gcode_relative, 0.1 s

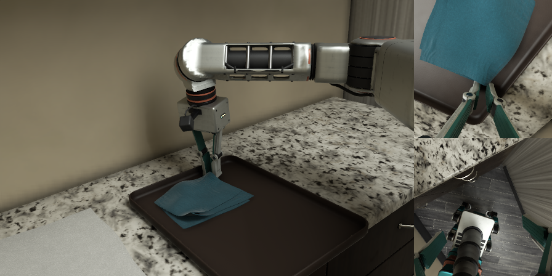R 418 28 1159, 0 0 -100, 51 -86 0, 144. L 480 656 944, 11 -5 -99, 44 90 0, 13. Camera -339 528 1376, 91 15 -39, 14 -99 -5

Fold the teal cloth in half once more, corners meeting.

T2 G91 G1 X-0.4 Y0.2 Z0.0 A0.0 B0.0 C0.0 S13.2
